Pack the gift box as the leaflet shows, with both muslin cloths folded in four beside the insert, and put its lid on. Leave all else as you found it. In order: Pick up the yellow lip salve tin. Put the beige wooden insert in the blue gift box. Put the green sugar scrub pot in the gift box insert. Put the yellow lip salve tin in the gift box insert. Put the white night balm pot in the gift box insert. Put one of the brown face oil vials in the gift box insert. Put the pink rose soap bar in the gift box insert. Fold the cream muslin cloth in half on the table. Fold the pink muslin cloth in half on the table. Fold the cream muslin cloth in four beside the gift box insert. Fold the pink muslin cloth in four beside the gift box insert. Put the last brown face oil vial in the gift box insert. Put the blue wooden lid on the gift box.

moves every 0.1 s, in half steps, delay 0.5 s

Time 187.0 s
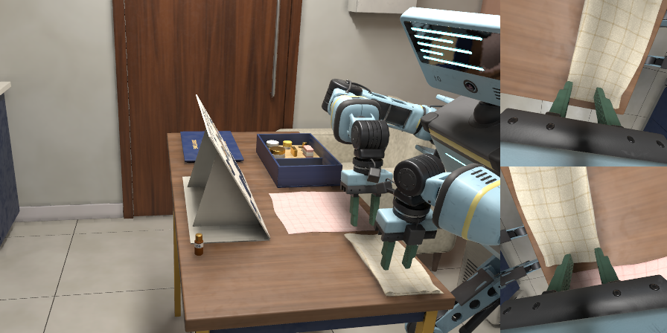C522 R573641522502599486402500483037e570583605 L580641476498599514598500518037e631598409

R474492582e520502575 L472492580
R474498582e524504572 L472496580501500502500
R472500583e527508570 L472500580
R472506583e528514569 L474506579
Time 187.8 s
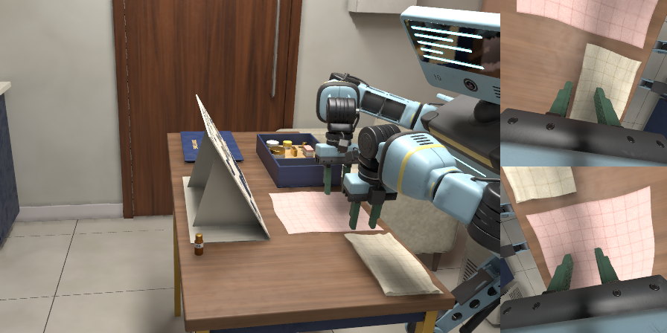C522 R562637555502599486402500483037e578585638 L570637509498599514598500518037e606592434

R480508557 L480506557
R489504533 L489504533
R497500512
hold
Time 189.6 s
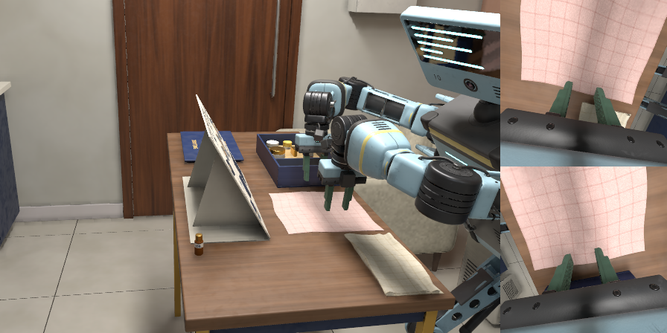C522 R553642581503599486402500483037e588591657 L561642535497599514598500518037e595593457

R502520499 L500518500
R500512500 L499510498
hold
R500502500
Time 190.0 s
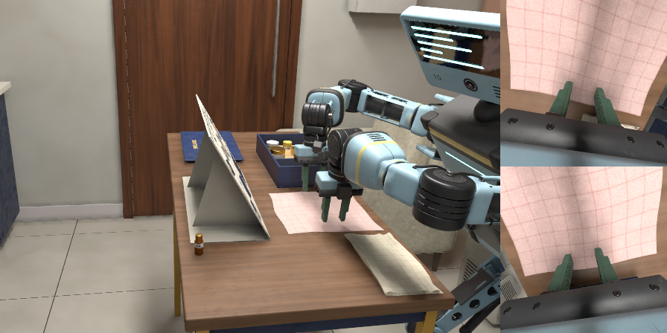C522 R553650583502599486402500483037e589593658 L560650536497599514598500518037e594597459

hold
hold
R500502500500500500496 L500502500500500500496
hold
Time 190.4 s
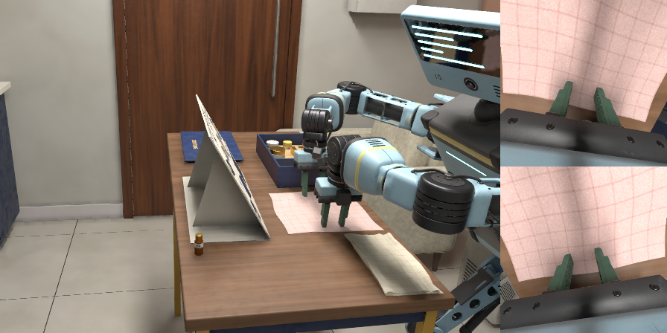C522 R553652583502599486402500483037e589595658 L560652536497599514598500518037e594599458

hold
hold
R500502500500500500495 L500502500500500500495
hold
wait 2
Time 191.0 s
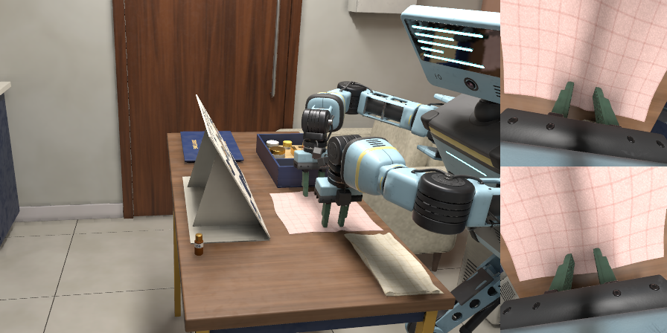C522 R553652582502599486402500483033e588595658 L560652536497599514598500518033e594599458

R500502500500500500496 L497502500500500500496
hold
L500502500
hold
hold
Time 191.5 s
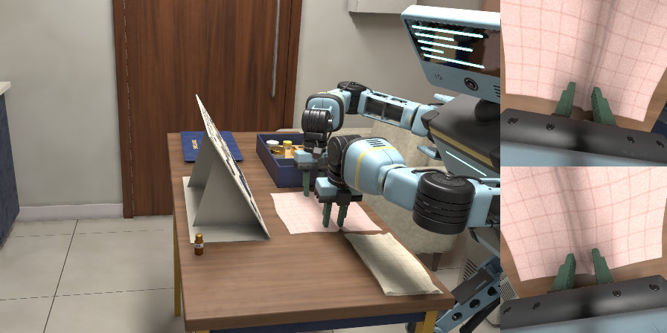C522 R553652582502599486402500483028e588595658 L560652536497599514598500518028e594599458

R498502501500500500496 L500502500500500500496
hold
hold
R500502500
R500502500502500499496 L500502500500500500496
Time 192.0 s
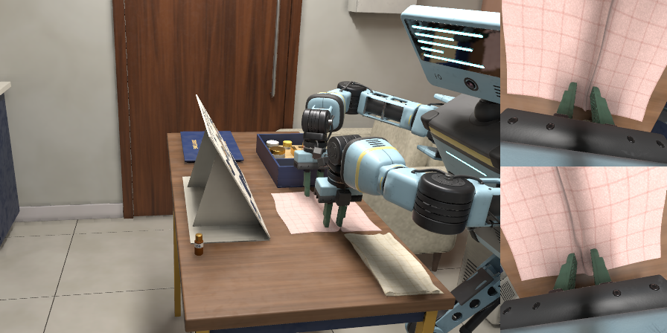C522 R553652582502599486402500483024e588595658 L560652536497599514598500518024e594599458

hold
R500502500500500500500
R500502500500500500495 L500502500500500500496
hold
hold
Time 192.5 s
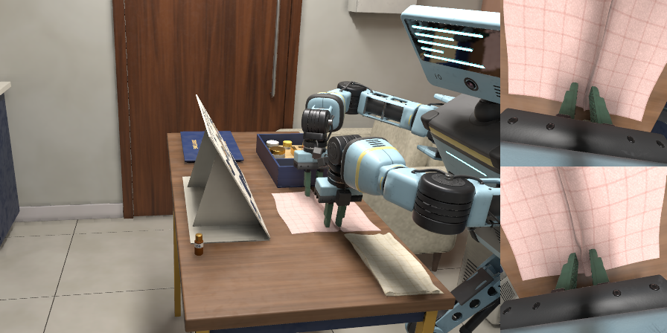C522 R553652583502599486402500483017e588595658 L560652536497599514598500518016e594599458

hold
R500502500500500500497 L500502500499500498496
hold
hold
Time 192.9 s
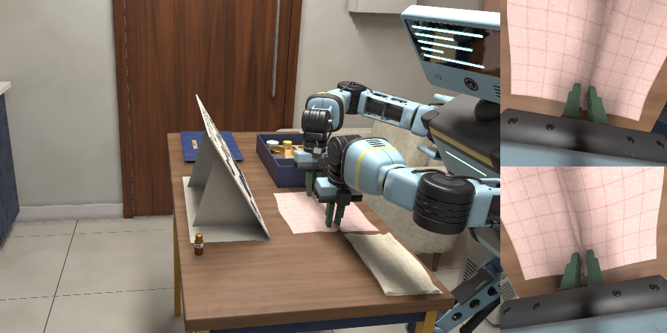C522 R553652582503599487402500483012e588595658 L560652536497599514598500518012e594599458

hold
R498502501500500500497 L498502501500500500497
hold
L500502500500500500504
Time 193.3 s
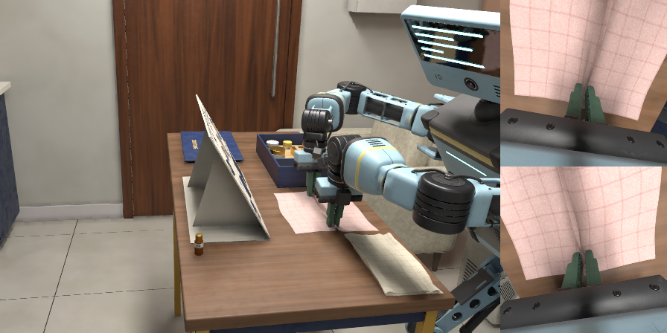C522 R553652582502599487402500483008e588595658 L560652536498599514598500518007e594599459

hold
L500502500500500500495
R500504500500500500490
hold
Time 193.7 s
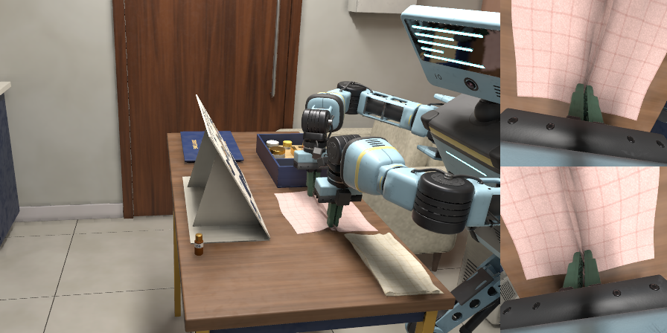C522 R553652582502599487402500482005e588595658 L560652536498599514598500518003e594599459

hold
hold
hold
hold
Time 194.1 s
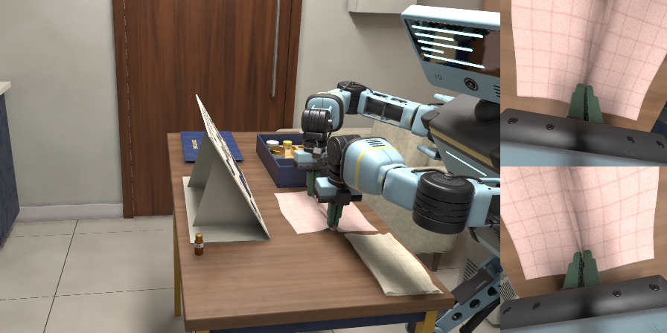C522 R553652582502599486402500482002e588595658 L560652536498599514598500518002e594599459

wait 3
R501498502 L500498500
R501494502 L500494500
R500488500 L500488500
R500482500 L499482498
R498474501 L497474500
R497470500 L497468500
R494464499 L496462501
R492460499 L494460499
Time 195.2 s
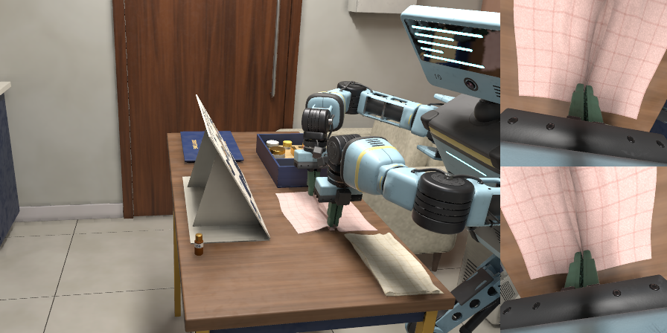C522 R553651583502599486402500482002e588594658 L560652536498599514598500518002e594598459

R490456500 L490456497
R489456498 L489456498
R486454498 L488456497
R485454496 L486454498
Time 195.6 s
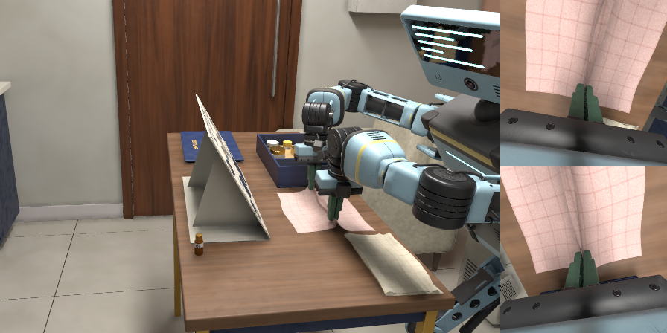C522 R553645582502599486402500483002e588592658 L560644536498599514598500518002e594595459

R482456496 L486456498
R482460496 L486458498
R483464498 L486464498
R484470499 L486470498
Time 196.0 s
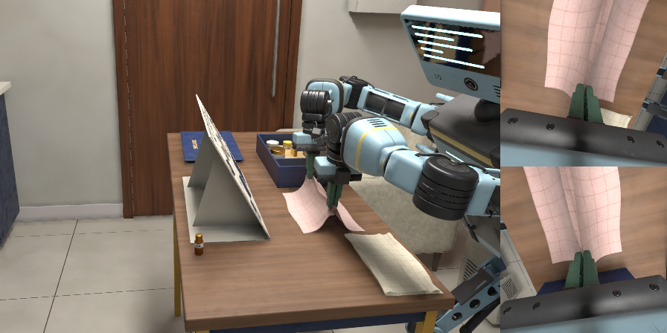C522 R551636582502599486402500482002e588589656 L558636536498599514598500518002e594590460

R486476498e497484490 L488476497
R489484498 L490482497
R493490498 L494490499
R497494500 L497494500
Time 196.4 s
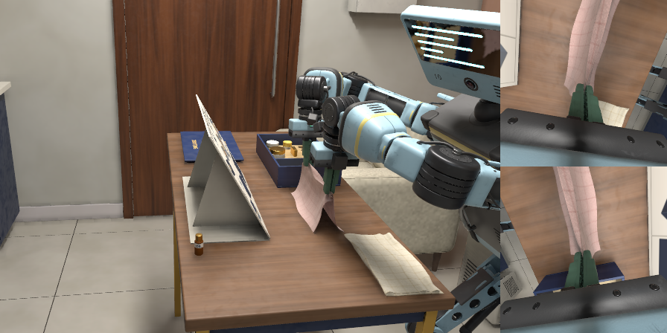C522 R546626581502599487402500482002e586585653 L554626535498599514598500518002e595586463

hold
hold
R500500500
hold
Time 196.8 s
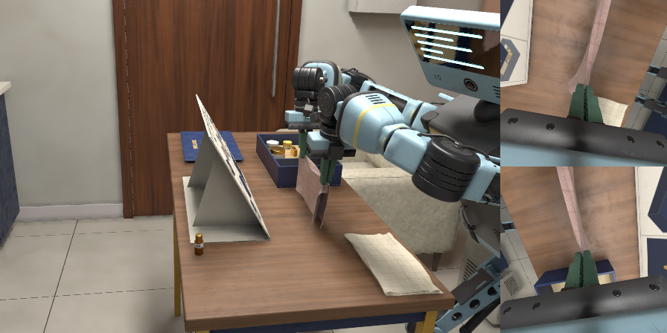C522 R544622581502599486402500482002e585583651 L552622535498599514598500518002e595584464

L500500500
hold
hold
hold
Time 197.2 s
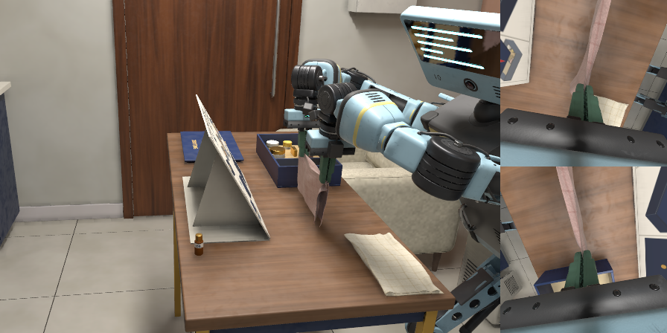C522 R544622581502599486402500482002e585583651 L552621535498599514598500518002e595584464

hold
hold
hold
hold
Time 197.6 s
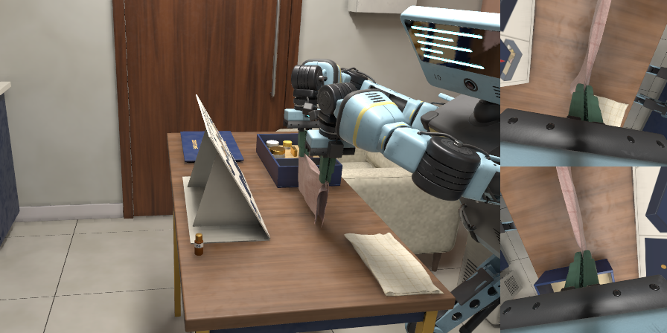C522 R544622581502599486402500482002e585583651 L552621535498599514598500518002e595584464

hold
hold
hold
hold
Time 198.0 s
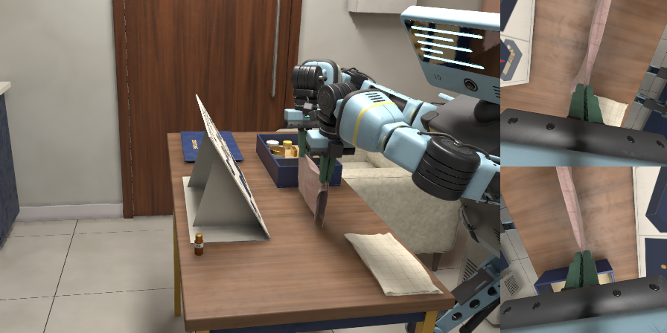C522 R544622581502599486402500482002e585583651 L552621535498599514598500518002e595584464

hold
R506506501 L506506501
R512512503 L511512502
R521516505498500501500 L520516503500500503500
R525518504500500503500 L525518504
R529522506501500504500 L529522506498500504500
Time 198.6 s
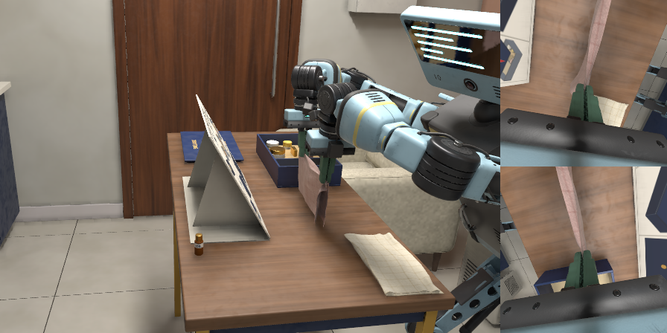C522 R544622581502599486402500482002e585583651 L552622535498599514598500518002e595584464

R533524508499500506500 L532526506499500506500
R538528507498500504500 L536528505499502506500e504502482
R539532506499500506500 L538530504499500506500
R539536506499500506500 L539532506499500506500
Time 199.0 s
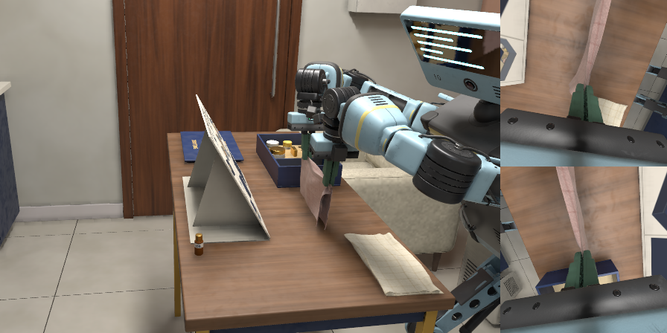C522 R548625582501599486402499483002e587585654 L556625536496599514598501518002e595585462

R538536507498500507500e523512528 L539536506499500506500
R538538507498500507500e525510527 L538538507499500506500
R538538507499500506500 L538538507498500507500
R538538507499500506500 L538540507498500507500
